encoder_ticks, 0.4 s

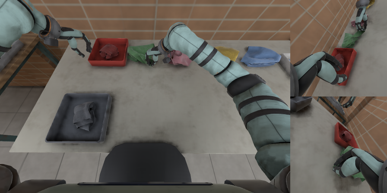R joints 74 38 -45 88 92 -80 20, 595 -33 51, 0 0 -100, 53 85 0, 0, tips 14 36 103, 17 48 104, 3 48 104. L joints 62 74 -27 108 105 -87 41, 560 260 155, 0 1 -100, -87 50 0, 22, tips 13 -22 105, 18 -56 105, 4 -56 106. Torso joints 155. Base. Head 0 49. Camera 194 1 445, 46 0 -89, 0 -100 0
2885,2480,1538,3055,3090,1137,2280,0,14,36,103,17,48,104,3,48,104,2758,2895,1737,3282,3245,1055,2511,22,13,-22,105,18,-56,105,4,-56,106,155,0,0,2048,2048,2602

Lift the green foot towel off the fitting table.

2898,2524,1564,3116,3117,1128,2323,0,14,46,98,17,40,101,4,46,103,2757,2896,1738,3283,3245,1055,2511,22,13,-22,105,17,-56,105,3,-57,105,155,0,0,2048,2048,2602
